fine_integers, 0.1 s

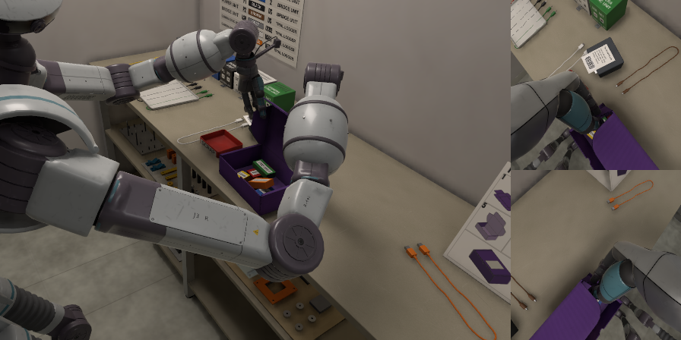R 779 -125 1041, 0 62 -78, 17 -77 -62, 8, tips 24 40 154, 28 67 154, 5 69 153. L 787 123 1040, -3 -62 -78, -20 -76 61, 9, tips 22 -37 155, 26 -64 154, 6 -67 153. Base. Camera 12 -875 1697, 50 65 -57, 81 -58 6
77870,-12454,104149,-24589,-2101,-688,823,2359,3951,15438,2811,6708,15446,506,6919,15341,78732,12302,104001,24557,-2621,505,856,2249,-3654,15478,2629,-6373,15408,596,-6727,15347,0,0,0

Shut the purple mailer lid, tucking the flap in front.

76784,-11188,103053,-23933,-434,-2276,0,2419,7333,14211,2865,4890,14702,606,5954,15026,77717,11245,103016,23841,-950,2129,0,2484,-7312,14207,2826,-4611,14625,599,-6056,15181,4,25,3
